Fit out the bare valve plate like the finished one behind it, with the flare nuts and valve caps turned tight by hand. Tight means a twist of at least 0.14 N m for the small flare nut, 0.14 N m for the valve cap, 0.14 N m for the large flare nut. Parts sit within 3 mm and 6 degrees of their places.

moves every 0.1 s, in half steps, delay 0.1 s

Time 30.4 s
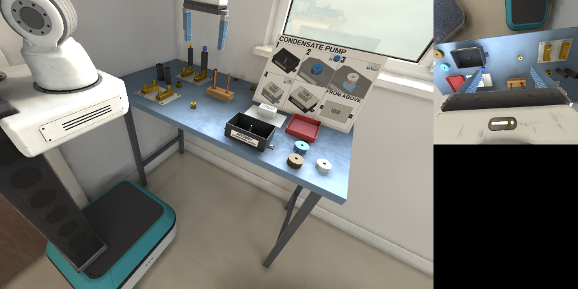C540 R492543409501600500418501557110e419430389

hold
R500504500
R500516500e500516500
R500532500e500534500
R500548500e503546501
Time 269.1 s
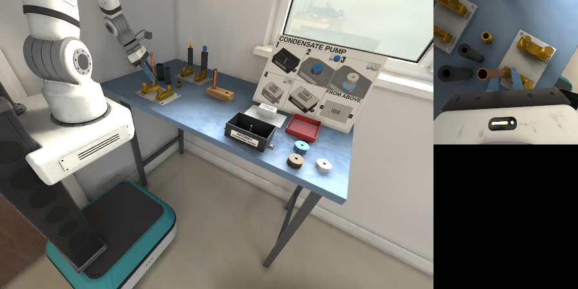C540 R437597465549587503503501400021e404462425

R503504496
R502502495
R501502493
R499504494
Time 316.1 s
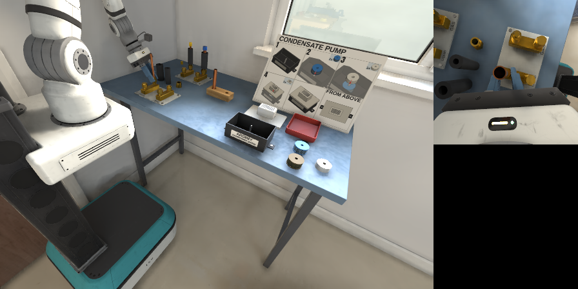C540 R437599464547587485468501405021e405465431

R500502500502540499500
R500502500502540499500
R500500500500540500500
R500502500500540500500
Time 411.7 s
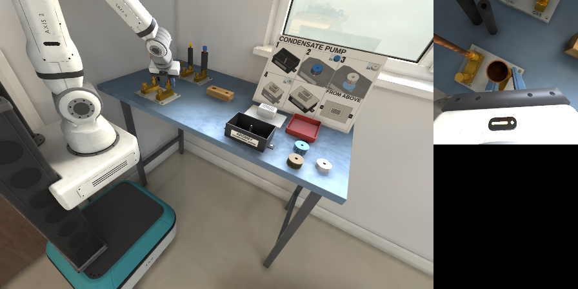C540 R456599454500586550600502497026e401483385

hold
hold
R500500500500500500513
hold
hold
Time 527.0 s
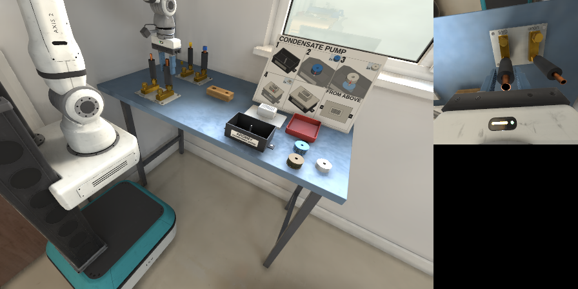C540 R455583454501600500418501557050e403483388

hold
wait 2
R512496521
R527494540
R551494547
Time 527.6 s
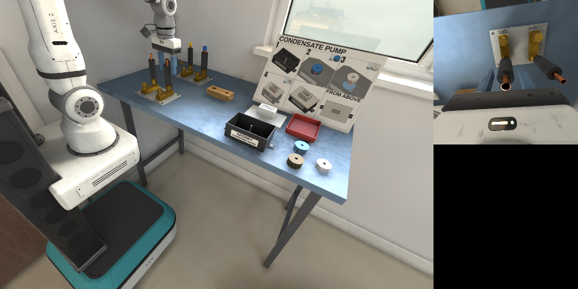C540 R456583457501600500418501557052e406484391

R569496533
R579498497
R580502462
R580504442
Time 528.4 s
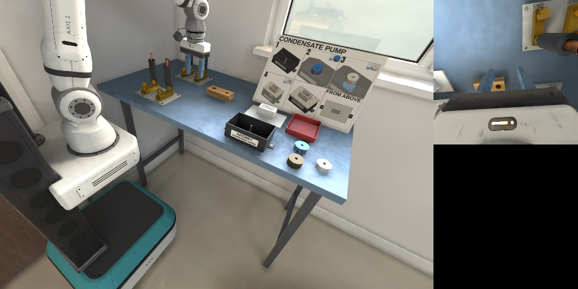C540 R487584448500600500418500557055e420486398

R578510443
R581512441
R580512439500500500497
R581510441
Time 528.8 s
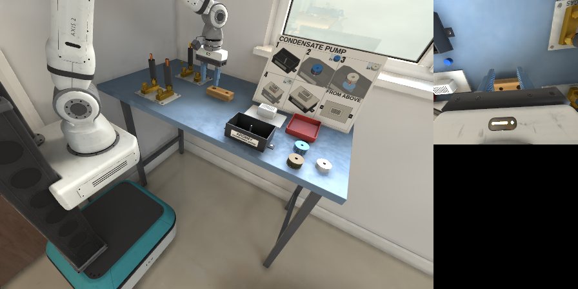C540 R505586435500600500418500557046e429489398

R581508443499500498497
R581508443
R580514442499500498497
R576526444
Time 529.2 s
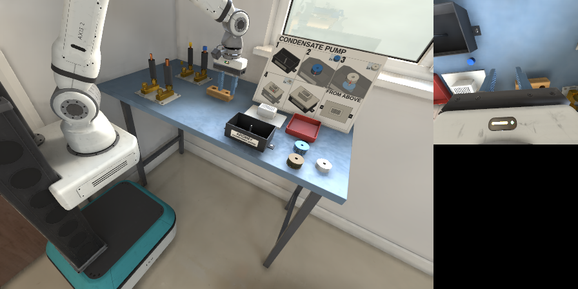C540 R520588424501600500418500557040e441493396

R569540447
R561548454
R553548459
R538536470
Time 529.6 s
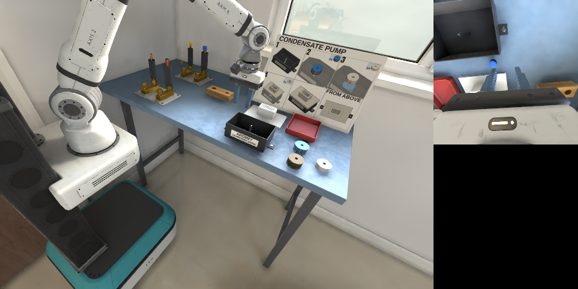C540 R533596414500600500418500557040e453499395

R525524479500500500503
R513510490
R505504497
R500500500499500498497
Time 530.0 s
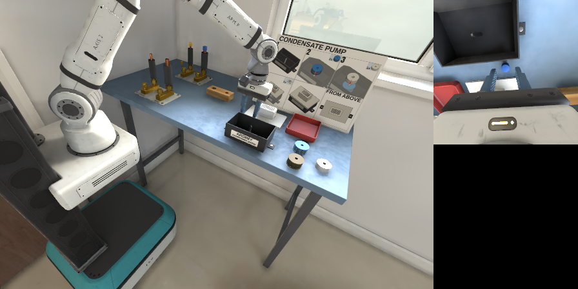C540 R538601410500600500418500557043e456501394

hold
hold
hold
hold
R500504500500500500497
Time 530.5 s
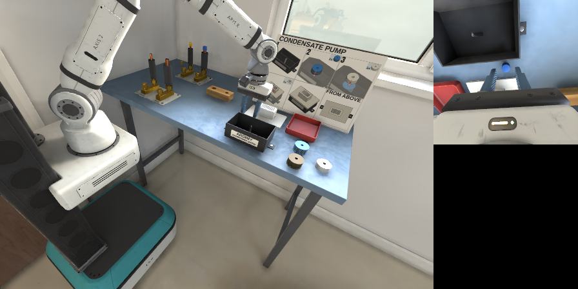C540 R538601410501600500418501557040e456501394

R501512502
R501520502
R500524500500500500497
R499526498
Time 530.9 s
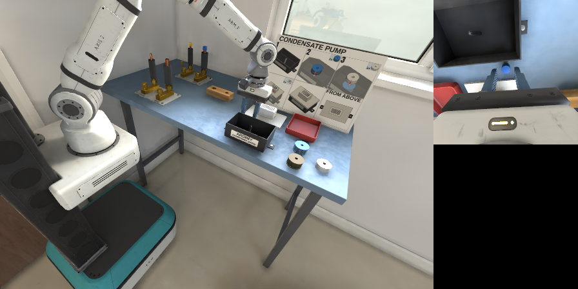C540 R538604410501600500418501557034e458502395

R500524500
R501520502
R503512501
R502506499
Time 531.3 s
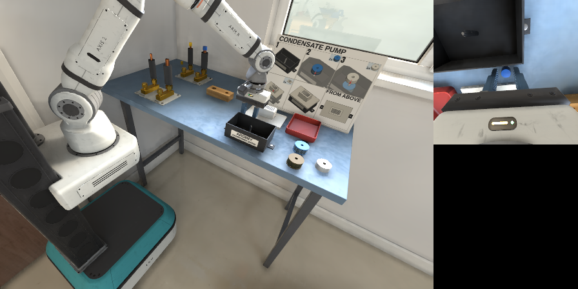C540 R538608410501600500418501557034e459503395

R500502500500500500503
hold
R500500500
R500500500500500500497
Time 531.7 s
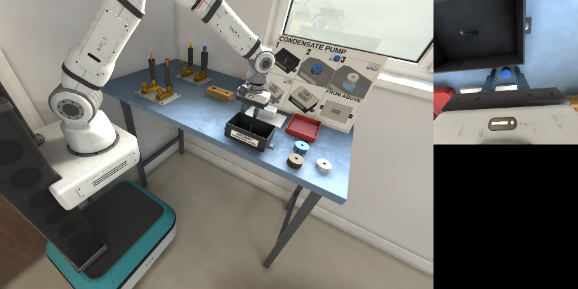C540 R538609410501600500418501557037e459504395

hold
hold
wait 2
R499500498
R499500498500500500497
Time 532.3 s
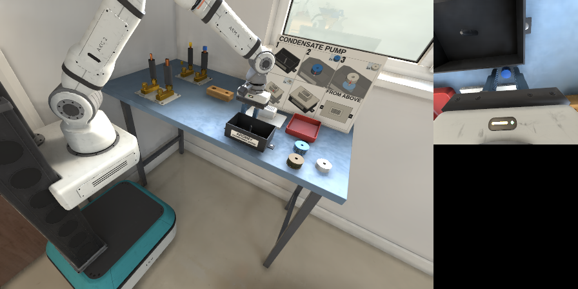C540 R538609410501600500418501557034e459504395

R499500498
R500500500500500500497
hold
R500500500500500500497
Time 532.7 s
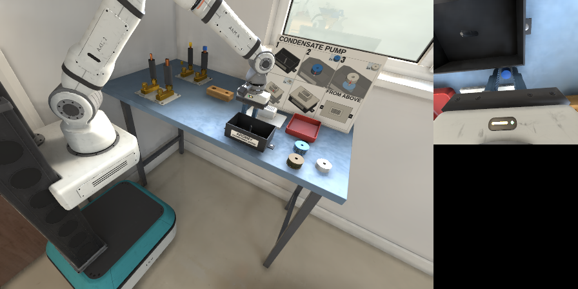C540 R538609410501600500418501557028e459504395

hold
R499500498500500500497
hold
R500498500500500500497
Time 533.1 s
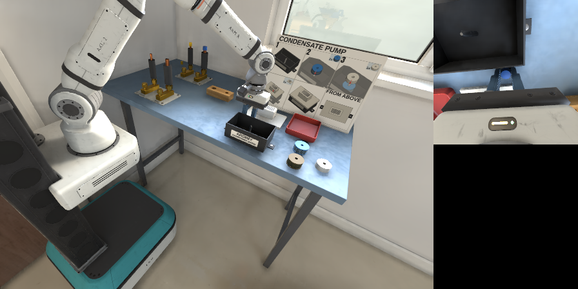C540 R538609410501600500418501557021e459503395

hold
R500500500500500500497
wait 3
R499478503
R498454505
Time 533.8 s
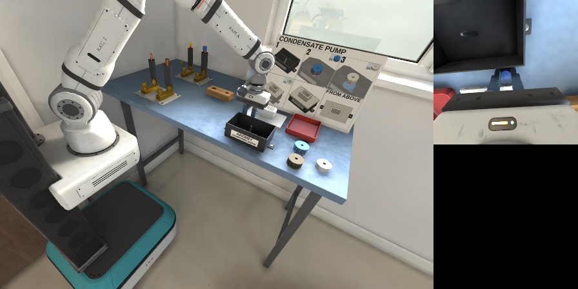C540 R538608410501600500418501557021e459503395

R494430506
R486420508
R468422516
R448434527
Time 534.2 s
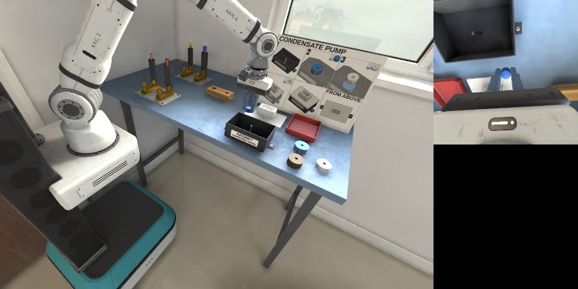C540 R535593412501600500418501557021e451498394

R433450535
R427458537
R422464537
R419466536
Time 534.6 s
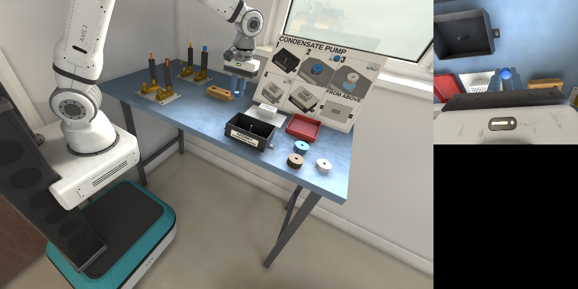C540 R521583420501600500418501557021e437491395

R420466538
R423464539
R422464541
R421468542
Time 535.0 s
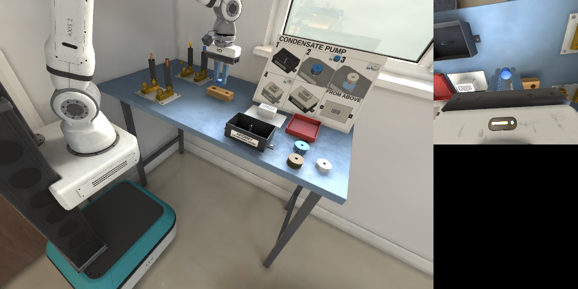C540 R504576428501600500418501557021e423486394

R418468542
R418468542
R421466544
R425468547
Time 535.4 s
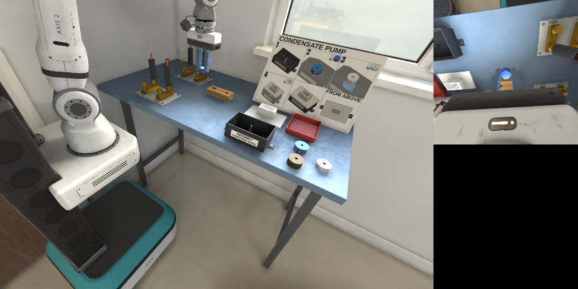C540 R488569436501600500418501557021e411484390

R427470546
R421474544
R419484543
R416494542
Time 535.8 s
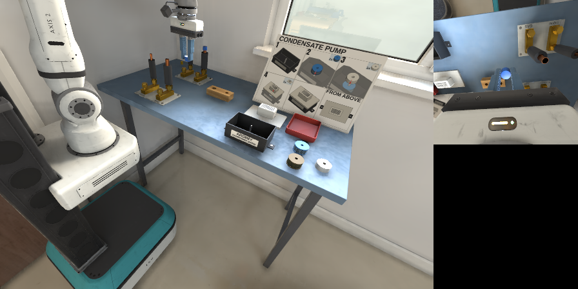C540 R472564446501600500418501557021e403483387

R422502541
R429504537
R445506529
R462504519
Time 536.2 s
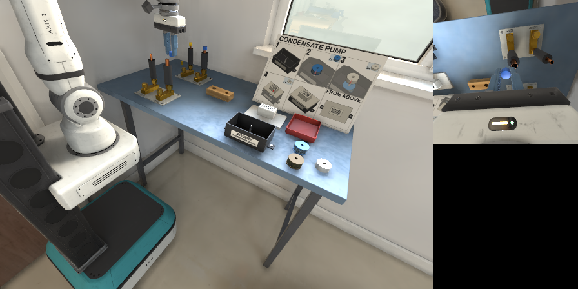C540 R457565453501600499418501557021e400483383

hold
R495500503
hold
hold
R502502499
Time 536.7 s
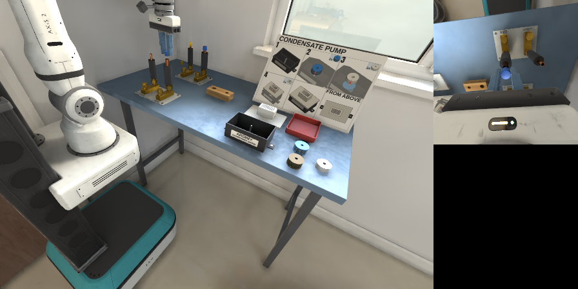C540 R455565454501600500418501557021e399483383

R502504499
R499508498
R496508497
R498508497
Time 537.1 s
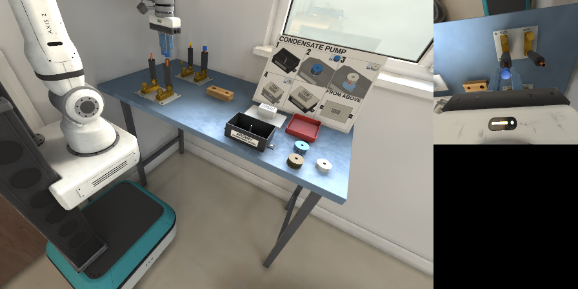C540 R455567454501600500418501557021e399483383

R499506498
hold
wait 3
R501502497
hold
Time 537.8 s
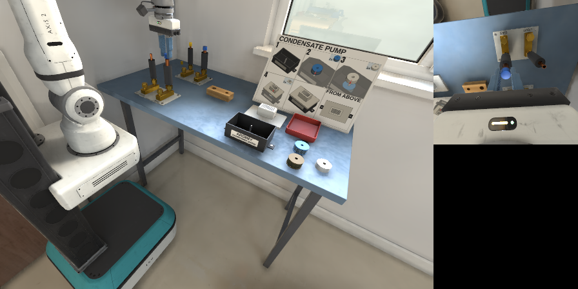C540 R455568454501600500418501557021e399483383

R499502498
R498502501
R500504500
R500504500
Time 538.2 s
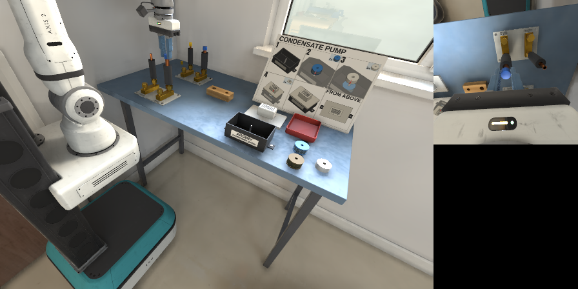C540 R454568453501600500418501557021e399483383

hold
hold
R500502500
hold
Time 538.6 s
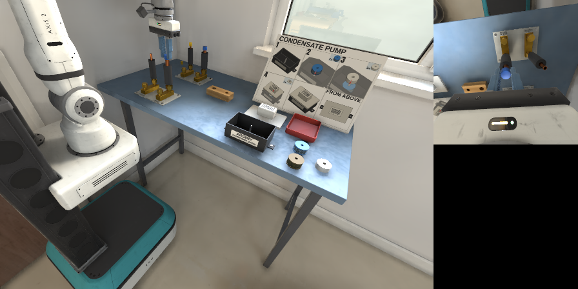C540 R454569453501600500418501557021e399483383

R501504497
R501504497
R502504499
R501502502
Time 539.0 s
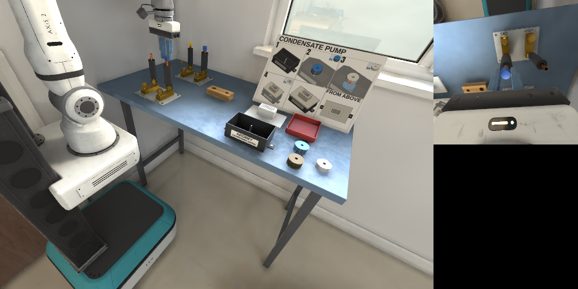C540 R455570453501600500418501557021e399483383

R501502502
hold
R500502500
hold
R499504498
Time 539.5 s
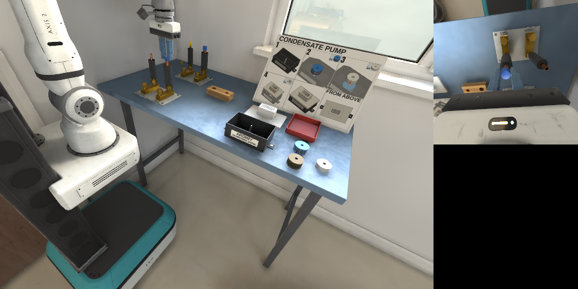C540 R455570453501600500418501557021e400483383

hold
R500504500
hold
R500502500
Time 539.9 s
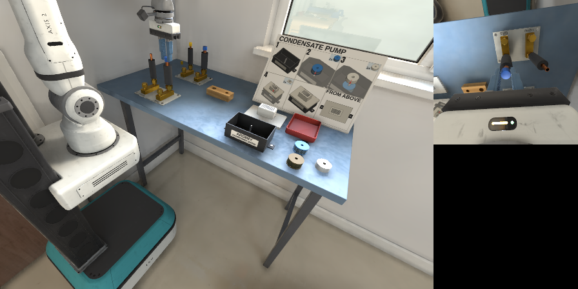C540 R455571453501600500418501557021e400483384

hold
R500502500
hold
R498504501
hold
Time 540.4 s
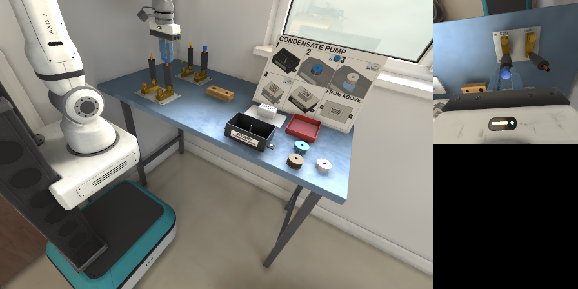C540 R455571453501600500418501557021e400483384

hold
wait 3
R501502502
hold
R498502501
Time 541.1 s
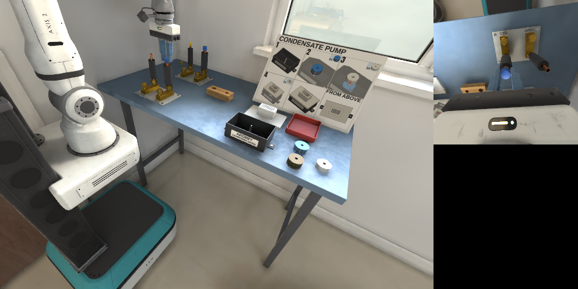C540 R455572454501600500418501557021e400483384

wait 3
R500504500
hold
R500506500
hold
hold
R499508498
hold
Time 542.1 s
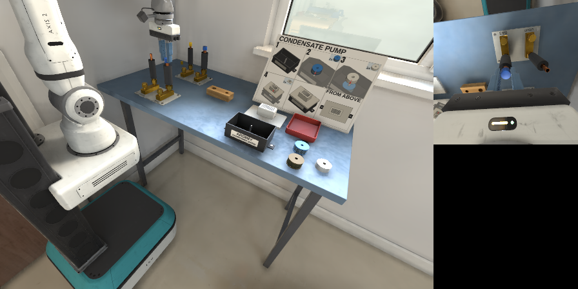C540 R454572454501600500418501557021e400483384

R500510500
hold
R500500500500500500500
hold
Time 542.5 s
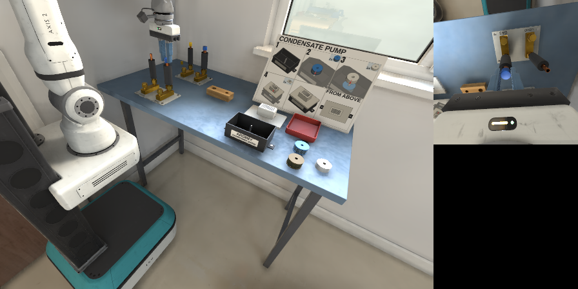C540 R454572454501600500418501557021e400483384

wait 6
R500498500
hold
hold
R500500500
hold
hold
hold
hold
hold
R499500498500500500515
hold
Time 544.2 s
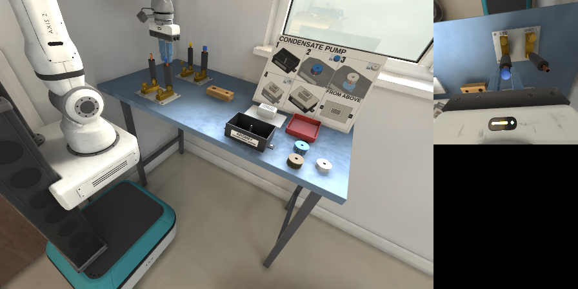C540 R454572453501600500418501557021e400483384

hold
hold
hold
hold
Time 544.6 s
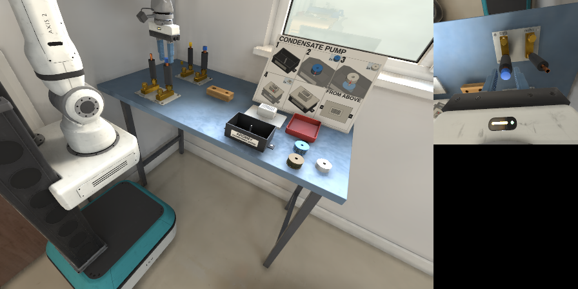C540 R454572453501600500418501557036e400483383

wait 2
R500476504
R498456513
R492458543
R488478573
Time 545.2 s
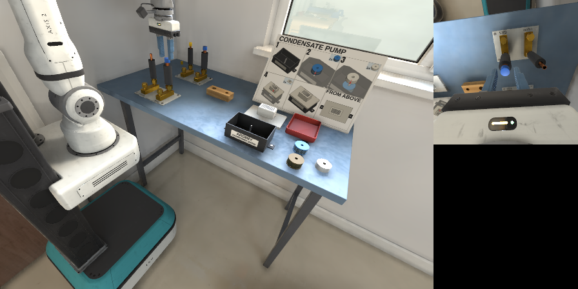C540 R454566455501600500418501557036e400483384

R487492592
R488496594
R491500594
R493504598
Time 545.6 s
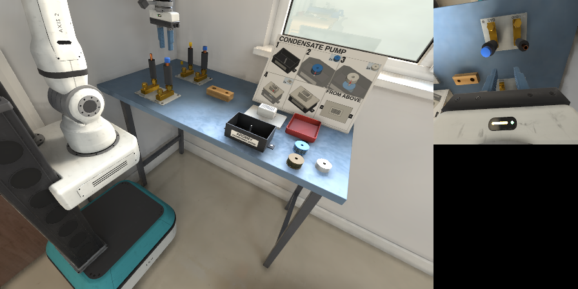C540 R451564476501600500418501557036e407484397

R491504599
R489502598
R493504598
R497506598501500502503
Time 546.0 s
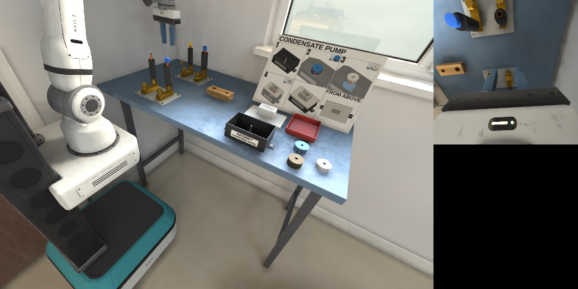C540 R450565496501600500418501557036e413488412

R500518594
R502528590
R506532588502500499500
R509532589502500499497
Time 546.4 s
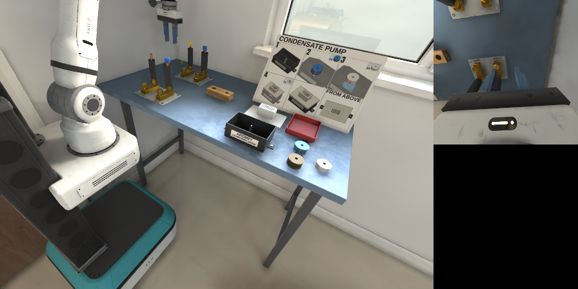C540 R450569513501600499418501557039e418496429

R508534587
R508534587
R506532588502500499496
R502532593
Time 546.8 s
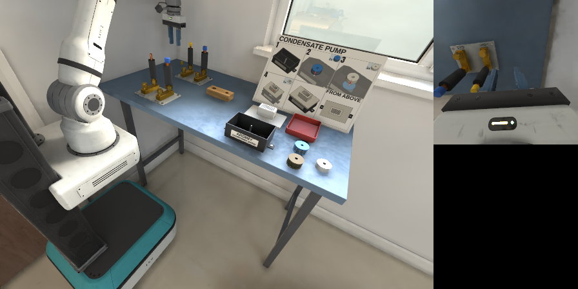C540 R452576534501600500418501557032e422508446

R497534593
R496540592
R504550580
R509562569
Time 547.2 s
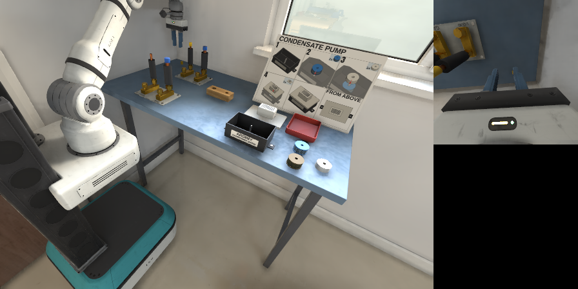C540 R452583550501600500418501557032e424527463

R511570553501500502503
R509568541
R509554529
R509534520502500499497
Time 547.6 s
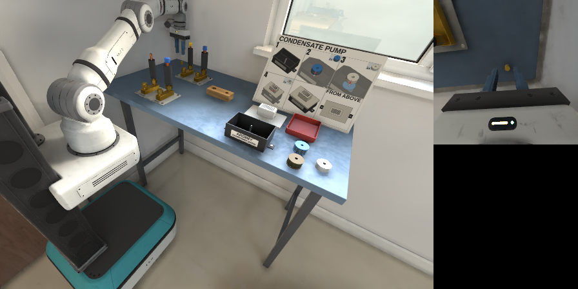C540 R454597560500600500418500557035e427544472

R506516510
hold
hold
hold
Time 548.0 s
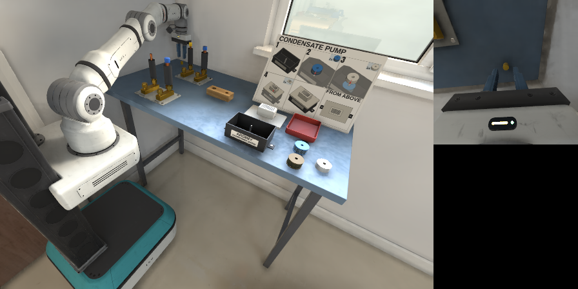C540 R455600562501600500418500557032e428547473

hold
hold
R500500500500500500503
hold
hold
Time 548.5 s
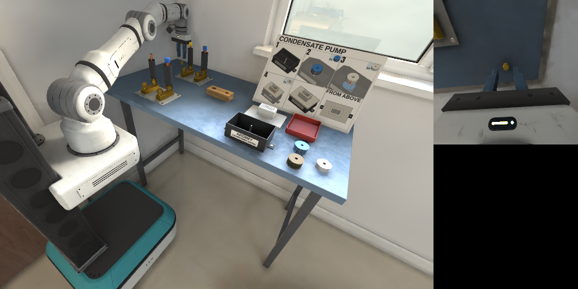C540 R455600563501600500418500557035e428547473

R500506500500500500497
R500514500
R502522499
R501524497500500500497
